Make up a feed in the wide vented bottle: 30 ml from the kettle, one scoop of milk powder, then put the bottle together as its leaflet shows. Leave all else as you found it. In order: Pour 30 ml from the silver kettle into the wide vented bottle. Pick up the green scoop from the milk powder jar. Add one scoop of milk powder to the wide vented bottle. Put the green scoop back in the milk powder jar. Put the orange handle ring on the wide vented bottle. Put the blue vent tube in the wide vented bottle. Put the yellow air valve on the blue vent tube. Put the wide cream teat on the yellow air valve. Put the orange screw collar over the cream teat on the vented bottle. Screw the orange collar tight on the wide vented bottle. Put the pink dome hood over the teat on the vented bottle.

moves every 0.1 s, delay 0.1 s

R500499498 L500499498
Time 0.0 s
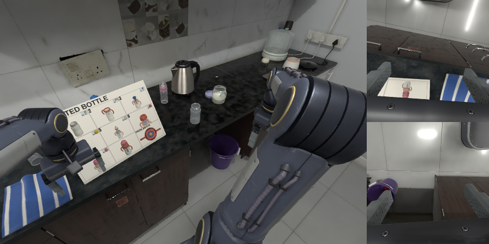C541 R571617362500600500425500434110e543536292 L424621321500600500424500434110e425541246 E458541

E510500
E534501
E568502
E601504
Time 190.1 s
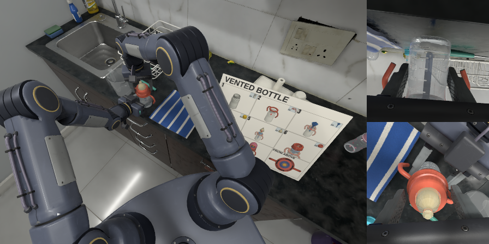C559 R454651385500600500405500470069e500561330 L455666388548537579414500552056e417575306 E477559

R500499499500456500500
R501500499500457500500
R500500499500456500500
R501499499500456500500
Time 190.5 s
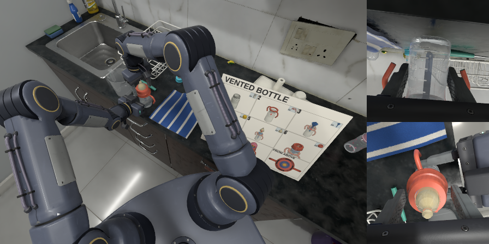C559 R454651385500600500443500418069e504562333 L455666388548537579414500552056e417575306 E477559

R500499499500456500500
R500500499500456500500
R500500499500456500500
R501499499500456500500
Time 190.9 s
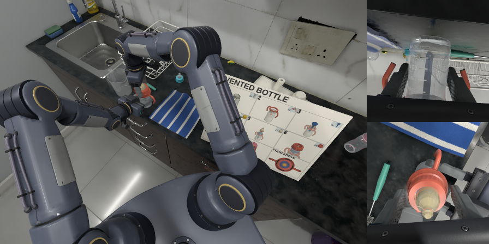C559 R453651385500600500504500400069e508563336 L455666388548537579414500552056e417575306 E477559

R501499499500455500500
R500499499500456500500
R500500499500456500500
R501500499500456500500
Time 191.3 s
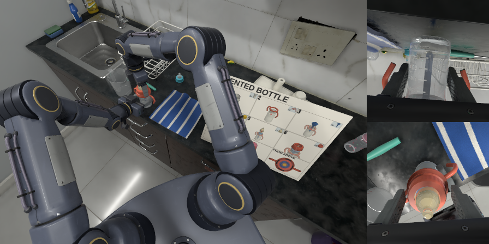C559 R453651385500600500564500424069e511565339 L455666388548537579414500552056e417575306 E477559

R501499499500456500500
R500499499500455500500
R500499499500459501500
R500500499500475501500
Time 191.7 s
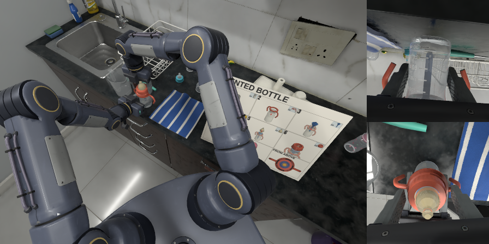C559 R453651385500600500598500478069e513567341 L455666388548537579414500552056e417575306 E477559

R501499499501491500500
R500499499
R500499499500500500460
R500500499500500500460
